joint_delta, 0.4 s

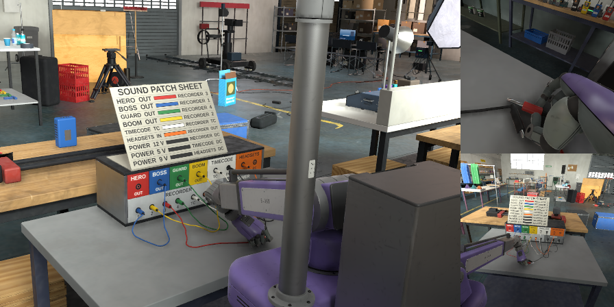R joints 5 72 119 -35 -99 166, 549 -184 -4, 15 -40 -91, -94 -34 0, 0, tips 18 35 104, 20 59 104, 7 33 70, -8 29 64, -18 31 57. Torso joints 655. Base. Camera -695 729 751, 81 -51 -28, -52 -85 4

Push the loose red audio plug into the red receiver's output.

R498515495499486493501t500503498i500496498m500500500r500500500l501500500 B500500500
